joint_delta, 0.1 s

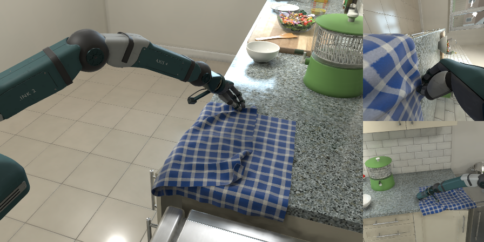R joints 37 63 56 7 -55, 703 -503 926, 6 -66 -75, 100 7 1, 0, tips 16 42 122, 20 55 124, 4 54 124. Torso joints 631. Camera -310 -640 1523, 79 27 -55, 33 -94 1

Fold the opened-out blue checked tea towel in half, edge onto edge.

R501500502498500500t505533481i499478489m500491495
